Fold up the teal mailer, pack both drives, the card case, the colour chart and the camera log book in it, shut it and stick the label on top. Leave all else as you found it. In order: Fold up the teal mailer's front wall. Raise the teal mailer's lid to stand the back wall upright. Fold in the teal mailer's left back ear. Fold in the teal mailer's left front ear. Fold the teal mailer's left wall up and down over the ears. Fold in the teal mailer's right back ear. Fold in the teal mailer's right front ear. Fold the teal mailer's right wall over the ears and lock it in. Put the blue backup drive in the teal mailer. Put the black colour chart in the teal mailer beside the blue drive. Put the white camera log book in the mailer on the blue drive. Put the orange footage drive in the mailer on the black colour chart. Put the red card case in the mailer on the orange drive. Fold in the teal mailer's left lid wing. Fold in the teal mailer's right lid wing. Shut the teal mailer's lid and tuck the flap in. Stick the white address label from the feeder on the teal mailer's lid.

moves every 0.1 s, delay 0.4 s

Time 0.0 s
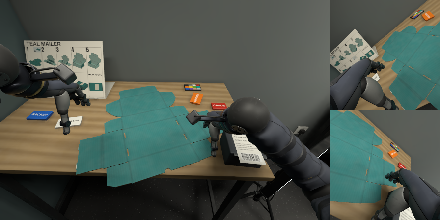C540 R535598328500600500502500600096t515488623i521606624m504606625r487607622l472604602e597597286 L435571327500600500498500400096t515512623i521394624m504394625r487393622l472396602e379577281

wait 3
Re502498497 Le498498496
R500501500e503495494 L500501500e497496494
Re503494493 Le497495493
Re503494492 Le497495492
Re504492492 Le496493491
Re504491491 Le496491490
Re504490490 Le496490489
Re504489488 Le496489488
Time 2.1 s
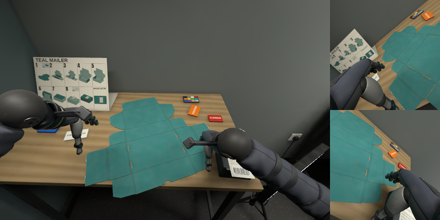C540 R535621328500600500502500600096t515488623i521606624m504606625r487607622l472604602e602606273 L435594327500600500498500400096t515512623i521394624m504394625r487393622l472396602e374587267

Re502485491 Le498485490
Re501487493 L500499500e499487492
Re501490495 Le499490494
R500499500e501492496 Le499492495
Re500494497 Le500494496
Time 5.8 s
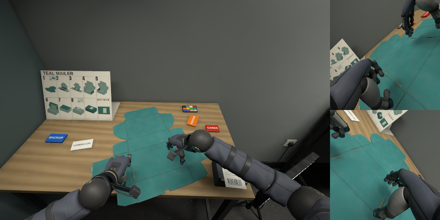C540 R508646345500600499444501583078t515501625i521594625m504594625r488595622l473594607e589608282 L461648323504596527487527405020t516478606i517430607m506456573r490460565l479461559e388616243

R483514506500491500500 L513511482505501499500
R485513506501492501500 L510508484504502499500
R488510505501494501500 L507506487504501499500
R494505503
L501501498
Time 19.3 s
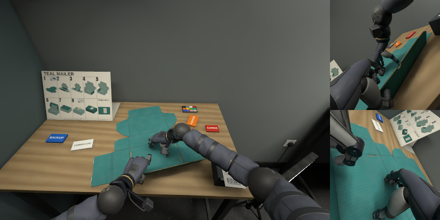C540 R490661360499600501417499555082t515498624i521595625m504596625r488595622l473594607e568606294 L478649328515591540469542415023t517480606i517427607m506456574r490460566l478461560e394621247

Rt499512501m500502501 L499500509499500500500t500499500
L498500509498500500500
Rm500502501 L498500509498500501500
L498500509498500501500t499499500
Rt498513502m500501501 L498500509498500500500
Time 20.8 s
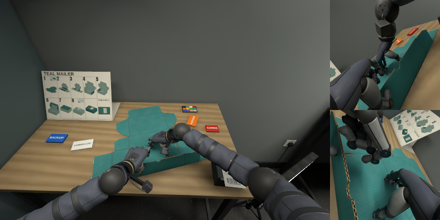C540 R490661361499600501417499555082t515498625i521595625m504596625r488595622l473594607e568606294 L477647337512594533468535412024t517480607i517427607m506456574r490460566l478461560e394617258

Rm500498501 L499502504
Rt499515501 Lt498498499
L499502504
Rm500497501 L499503505499500500500
L498503507
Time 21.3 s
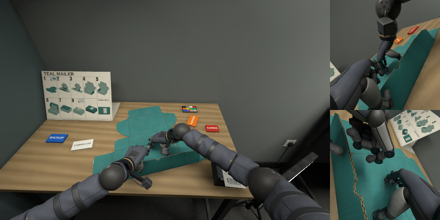C540 R490661361499600501417499555082t515498624i521595625m504596625r488595622l473594607e568606294 L476647338512594531468533411023t517480607i517427607m506456574r490460566l478461560e394617259

L498504508498500501500
Rt498516501m500496501 L498504509
L498504509498500501500
L498504509
L498504509498500500500
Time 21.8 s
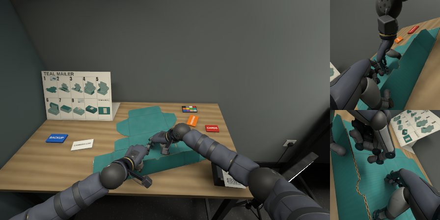C540 R490661361499600501417498555082t515498624i521595625m504596625r488595622l473594607e568606294 L476648339512595530468533411023t516480606i517427607m506456574r490460566l478461560e394617260

Rt499517501m500495500 L498504508498500500500
L498504508498500501500
L499504507t499499500
hold
Rm500495501
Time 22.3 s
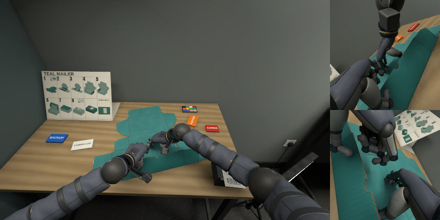C540 R490661361499600501417498555082t515498624i521595625m504596625r488595622l473594607e568606294 L475649342510596528468530410023t516479606i517427607m506456574r490460566l478461560e394616263

Rt499518501 Lt500499500
hold
Rm500494501 L500501501500501499500
L501500497501501499500t500499500
Rt499518501 L502499492503500499500t500499500
L503499487504500498500
L504501484505500498500
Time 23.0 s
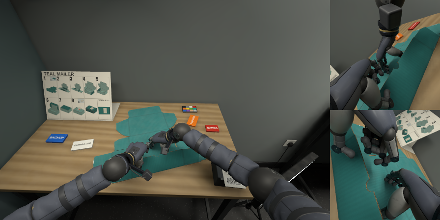C540 R490661361499600501417498555081t515499624i521595625m504595625r488595622l473594607e568606294 L475649343509596527467528410023t516480606i517427607m506456574r490460566l478461560e395616264

Rt499518501 L505503484505500498500
L505504486504500498500
L504504489503500499500
Rm500494500 L502503493502500499500t500501500
hold
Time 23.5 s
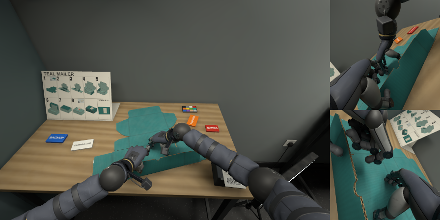C540 R490661361499600501417498555080t515499624i521595625m504595625r488595622l473594607e568606294 L476648337512594533468535412022t517479606i517427607m506456574r490460566l478461560e394618258

Rt499517501
hold
hold
Rt499516501m500496501
Rm500497501 L500502503
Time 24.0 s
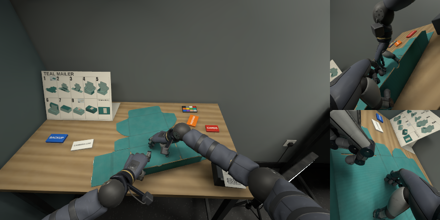C540 R490661361499600501417499555079t515500625i521595625m504593625r488595622l473594607e568606294 L478649331514591538469540414023t517479606i517427607m506456574r490460566l478461560e394620251

L500503504
Rt499515501
L499502503
Rm500498501
Rm500498500
R502514500t499514500m500499500
R503511500 L499502503500499500500
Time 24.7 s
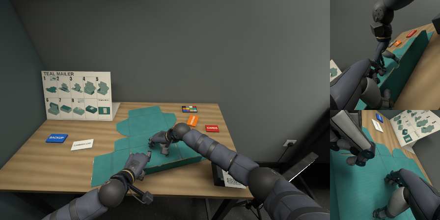C540 R490661361499600501417499555079t515500625i521595625m504593625r488595622l473594607e568606294 L478649332514592538468540414023t517480606i517427607m506456574r490460566l478461560e394620251

R502507499t499513501 L498502503499497500500
R502504500m500499501 L497501502499496500500e501501500
R500502502 L496500502500495500500
R499502507t499509500 L495501502500495500500
R497502510t499504500m500501500 L495501501499495500500
R498504509t499501499 L495501501499496501500
R498506506t499498499 L497501501500497501500t499500500
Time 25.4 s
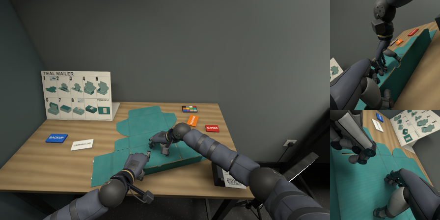C540 R491660360499600500417499555076t515503625i521595625m504593625r488595622l473594607e569606293 L477649331513592538471540413023t517480606i517427607m506456574r490460566l478461560e395620250

R499506504t499498499 L499501501500498500500
R501506502t498498500
Rt498498500
Rt497498500m500502499
Rt497497500 L500500501t500499500
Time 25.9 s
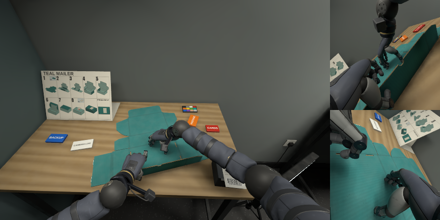C540 R490660363499600500417499555073t516506625i521595625m504594626r488595622l473594607e566604294 L475649332509592538478539411023t517480606i517427607m506456574r490460566l478461560e396622249

hold
R503508500
R503512500t496497500m500499501
R503515500
R504517499
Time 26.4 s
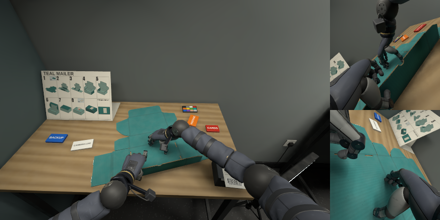C540 R489661364499600501417499555077t516503625i521595625m504595625r488595622l473594607e565604295 L475649332509592538479539410023t516480606i517427607m506456574r490460566l478461560e397622248

R505517499
Rt496499500
R506516499m500501500
R506515499
Rt496498499
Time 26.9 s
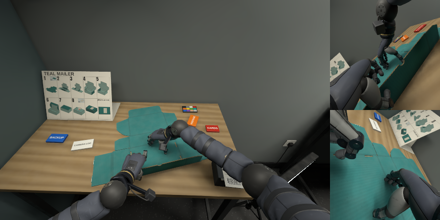C540 R489661365499600501417499555079t516500625i521595625m504594625r488595622l473594607e564604296 L475649332509592538479539411023t517479606i517427607m506456574r490460566l478461560e397622249

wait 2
Rm500501500
Rt495498499
L500501503
L500501505499500500500
Rt495498500m500501501 L500500507498500501500
L500500509498500501500
L500500510497500501500
Rt495498500 L499500510497500501500
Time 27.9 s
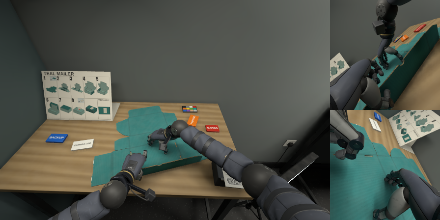C540 R489661365499600501417499555079t516500624i521595625m504594625r488595622l473594607e564604296 L475649332509592538479539410023t517479606i517427607m506456574r490460566l478461560e397622249

L499500512497500501500
L497501513496500500500
L497502514496500501500
L497504515496500501500
L497504515495500501500
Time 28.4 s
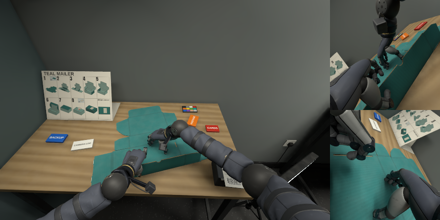C540 R489661365499600501417499555079t515500624i521595625m504594625r488595622l473594607e564604296 L474649336508594534478535409023t517480607i517427607m506456574r490460566l478461560e397621253

L497504514495500501500
L497505513496500501500t498499499
L498505512497500501500
L498506511497500501500
Rt496497500 L498506510
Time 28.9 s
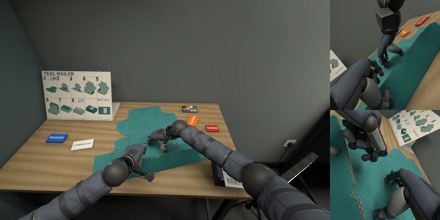C540 R489661365499600501417499555079t515500624i521595625m504594625r488595622l473594607e564604296 L472650342507596527478528406024t518480607i517427607m506456574r490460566l478461560e398620259

L499506509498500501500
L499505508498500501500
Rt496496499 L499504507t497498500
L500504505499500500500
Rt496495499 L500503504
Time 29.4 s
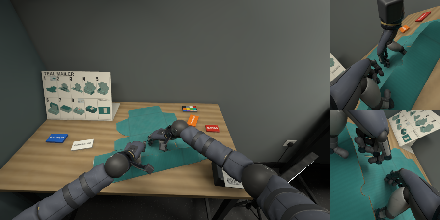C540 R489661365499600501417499555079t515501625i521595625m504594625r488595622l473594607e564604296 L471652346505597522478523405024t517480606i517427607m506456574r490460566l478461560e399619263

Rm500502500
hold
Rt496495499 Lt498498500
R506515499
Rt496494498m500501500
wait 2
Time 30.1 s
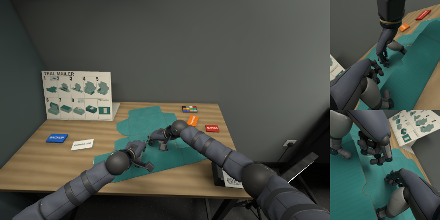C540 R489661365499600501417499555079t515501625i521595625m504595625r488595622l473594607e564604296 L471653347505598520478521405023t516480606i517427607m506456574r490460566l478461560e400618265

hold
Rt497486497i500507500m500508500r500507500l499507497 L500498499502500500500
Rt498482496i500510500m500515500r500511500l500508496 L502494494504501499500t499497499
Rm500517500r500510500l500508496 L503494490505501499500e493500490
Rt501494499i500504499m499515500l500505497 L504496486506500499500
Rt502503503m499514500r500502500l499504498 L505498483507500498500
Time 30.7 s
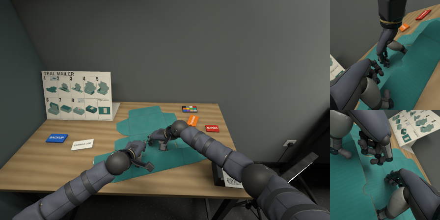C540 R489661365499600501417499555080t515500624i521595625m504595625r488595622l473594607e564604296 L471652346505598520478521405023t516480606i517427607m506456574r490460566l478461560e400618265

Rt502505503 L505499481507500498500t501499501
Rm499502500 L503496484504499499500t501500501
R502510498t502507502m499500500 L503491490500497500500t501501501
R501505500t502508502m500498500 L501483498496493500500t501502500
R500499501t503508502m500495501 L498478502493490501500t500502500
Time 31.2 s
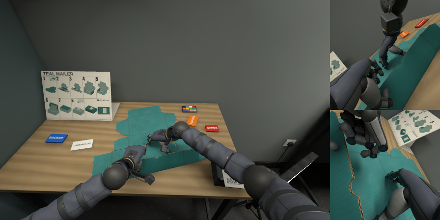C540 R489662364497600502417497555096t514483621i521605624m504613624r487607622l472603603e565605294 L473649338507595531478532408021t515478605i517427607m506456574r490460566l478461560e397620258

R500493500t502508503m500493502 L495482503491489501500
R500486499t502507502m500493501 L492490506491490501500
R501480499t500501500 L486494513492491501500e505496517
R502478499t499497499 L478496522493491500500
R503477498t499495499 L471498532493491500500
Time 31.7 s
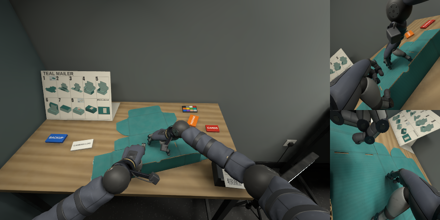C540 R490661364499600501416498555096t516489623i521606624m504612625r487607622l472604602e565605294 L473641334504596528489528405023t517479606i517427607m506456574r490460566l478461560e400622256

R504476497 L467500539493491500500
R509475495499502499500 L466500543493492500500
R514475491498504499500 L467500543493492500500
R521478485497506499500 L471500540494492500500
R525482480496507498500 L475502536495492500500
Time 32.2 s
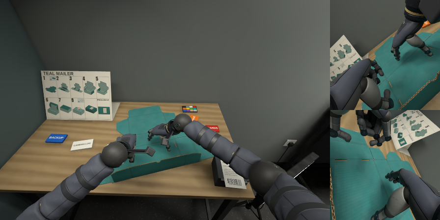C540 R491650363499600501417498555096t515489623i521606624m504607625r487607622l472604602e569602295 L462638345500599514506514401023t516480606i517427607m506456574r490460566l478461560e403620265

R523489476497507498500 L478504534495492499500
R519495474498505499500 L481506533495493499500e508488521
R516499472498504499500 L482510531496493499500
R515500471498504499500 L483512530497494499500
R513500470499504500500e521501485 L485513528497494499500
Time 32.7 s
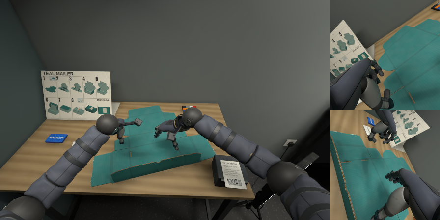C540 R500638356501600497422502563096t515488623i521606624m504607625r487607622l472604602e580600294 L446639366500600501521501402023t516480606i517427607m506456574r490460566l478461560e406614277

R511500470499503500500 L486513525497495500500
R508500471499502500500 L488513522498495500500
R506500473499502500500 L490513520498496499500
R505499475 L491513519498496499500
R504499477 L492512517499497499500
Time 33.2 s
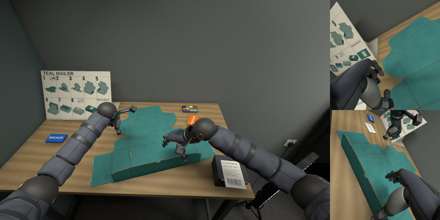C540 R509637340501600496428504569096t515488623i521606624m504607625r487607622l472604602e592602285 L437645382502600493532492406023t516480606i517427607m506456574r490460566l478461560e412608288

R503500478 L494511515499497500500
R503501479500501499500 L495509514499497500500
R503501481 L496509514
R502500484 L495508512500498499500
R501500490 L497505507
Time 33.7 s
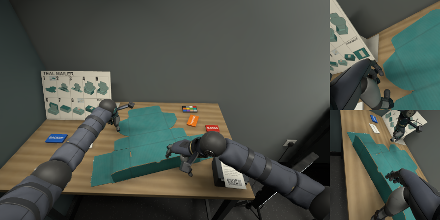C540 R512637326501600495429504571096t515488623i521606624m504607625r487607622l472604602e599603278 L432652392505599488538488408023t516480606i517427607m506456574r490460566l478461560e419602296

L499502503500499500500
hold
L500499500
B501500500
B510500500
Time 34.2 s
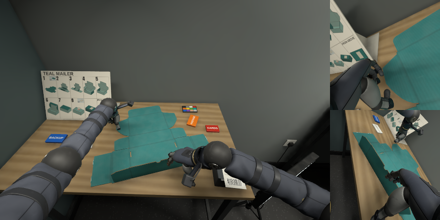C540 R513637318502600495430505571096t515488623i521606624m504607625r487607622l472604602e602604274 L430656398506599487541486410023t516480606i517427607m506456574r490460566l478461560e426595302

B524500500
B537500500
B540500500
B533500500
B517500500
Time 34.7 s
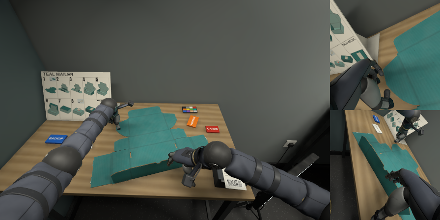C540 R513637319502600495430505571096t515488623i521606624m504607625r487607622l472604602e602604275 L430655399506599488541486410023t516480606i517427607m506456574r490460566l478461560e427595303

hold
hold
R500497488501500500500
hold
hold
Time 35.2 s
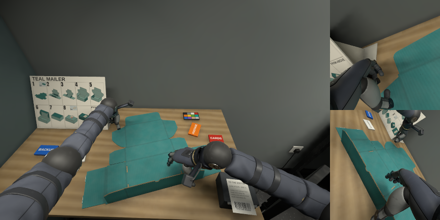C541 R513638316502600493430506571096t515488623i521606624m504607625r487607622l472604602e602604269 L430657395506599486541485410023t516480606i517427607m506456574r490460566l478461560e427595297

hold
hold
hold
hold
R498504497 L500499497
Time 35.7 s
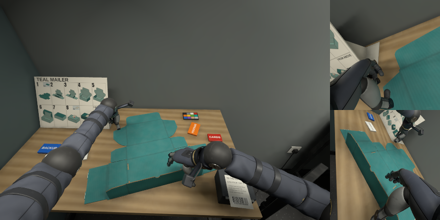C540 R513637319502600495430505571096t515488623i521606624m504607625r487607622l472604602e602604275 L430656398506599488541486410023t516480606i517427607m506456574r490460566l478461560e427595303

R497512500 L500505500
R496518501 L500508501500499500500
R495521500 L500508500
R496523499 L500507497500499500500
R499525499 L500507496500499500500
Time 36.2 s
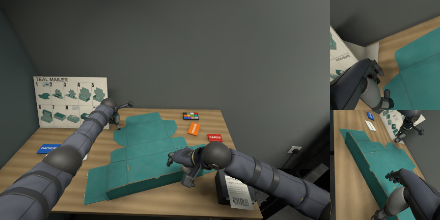C540 R512639319502600495430505571096t515488623i521606624m504607625r487607622l472604602e602605275 L430656398506599488541486410023t516480606i517427607m506456574r490460566l478461560e427595303

R501525500 L501508496500499500500
R501523501 L501508497500499500500
R500519500 L500506498
R500514499 L499504499
R500507499
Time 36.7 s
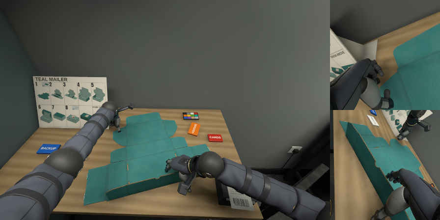C540 R511651318502600494430506571096t515488623i521606624m504607625r487607622l472604602e600609272 L430660397506599488543486411023t516480606i517427607m506456574r490460566l478461560e428596302

R500502499 L500500500
L501500500
hold
hold
hold
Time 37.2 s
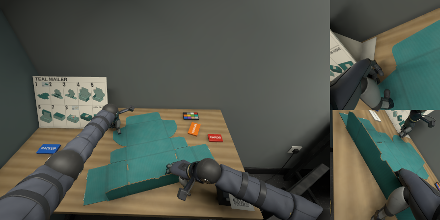C540 R511658318502600494430505571096t515488623i521606624m504607625r487607622l472604602e600611269 L430663396506599488544486411023t516480606i517427607m506456574r490460566l478461560e428597301

L500499499
R500500500 L500498498
hold
L500499499
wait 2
R500501500
R500505500
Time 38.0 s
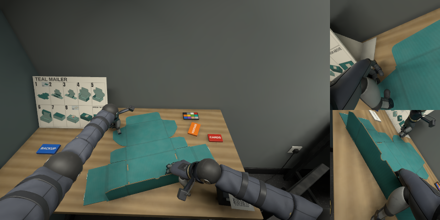C540 R511658318502600494430505571096t515488623i521606624m504607625r487607622l472604602e600611268 L430662396506599488544486411023t516480606i517427607m506456574r490460566l478461560e427598301

R500510499
R500512499
R501513499
R502514499m501501501
hold
R502513499m501502502
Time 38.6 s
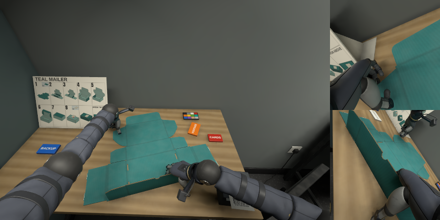C540 R511660318501600495430504571096t515488623i521606624m503606625r487607622l472604602e599612268 L430662396506599488544486411023t516480606i517427607m506456574r490460566l478461560e427598301

R501512499496500497500
Rm501503503
R501513499
hold
Rm501504502
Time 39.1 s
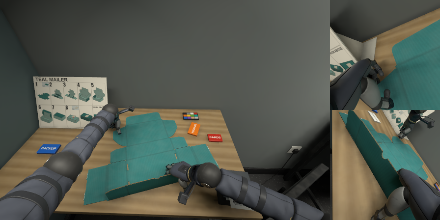C540 R510661319499600499430500571096t515488623i521606624m504605624r487607622l472604602e600613267 L430662396506599488544486411023t516480606i517427607m506456574r490460566l478461560e427598301

Rm501505502
hold
Rm501506501 L499502502
L499503502
R502513499m501507500 L499505502
L499506502
Rm501507500 L500505502
L500504502
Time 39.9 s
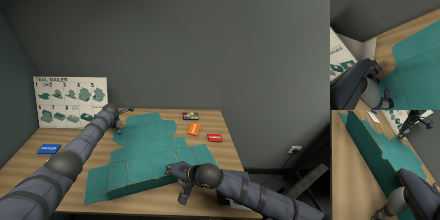C540 R510661320498600500430499571096t515488623i521606624m504604626r487607622l472604602e600613267 L430662396506599488544486411023t516480606i517427607m506456574r490460566l478461560e427598302

L500504502
Rm501507500
L499503502
L499504502
hold
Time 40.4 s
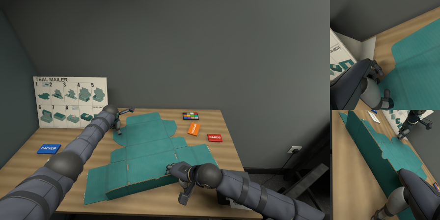C540 R510661319499600499430500571096t515488623i521606624m504606625r487607622l472604602e600613267 L430663396506599488544486411023t516480606i517427607m506456574r490460566l478461560e427598302

L500503502
Rm501507500
hold
Rm501508500
hold
